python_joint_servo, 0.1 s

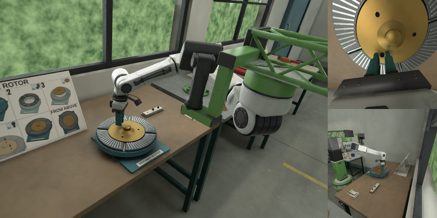R joints 30 101 -111 97 99 -68 29, 894 75 86, 0 0 -100, -57 82 0, 19. Torso joints 414. Base. Camera 169 664 700, 54 -68 -49, -73 -67 13
arm.servo_j([0.524, 1.758, -1.946, 1.696, 1.722, -1.180, 0.503])
arm.gripper.move(0.019)
torso.move(0.414)
base.move(0.000, 0.000, 0.000)

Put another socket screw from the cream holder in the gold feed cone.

arm.servo_j([0.530, 1.746, -1.928, 1.696, 1.711, -1.200, 0.024])
